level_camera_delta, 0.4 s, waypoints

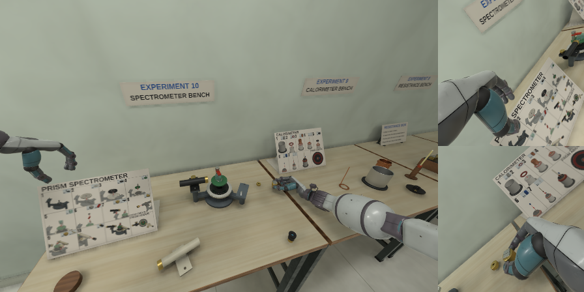R 359 656 693, -90 32 28, 30 0 95, 15, tips 21 31 153, 24 79 155, 9 54 80. L -602 348 433, 0 100 0, -19 0 -98, 52, tips 21 -22 153, 33 -94 154, 9 -95 154. Base. Head -9 29. Camera 1555, 0 48 88, 100 0 0

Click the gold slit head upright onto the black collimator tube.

R459427491501498481485t503523494i503478492m500500499 L500500499500500500501t500501500m500499500 B500500500 E500500
